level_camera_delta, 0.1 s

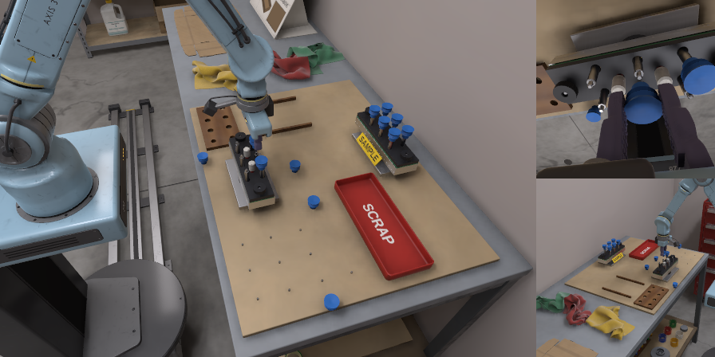R -41 535 639, 0 100 0, 28 0 -96, 26. Base. Camera 683, -1 73 69, 100 2 0

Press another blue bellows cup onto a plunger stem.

R500502500500500500492 B500500500
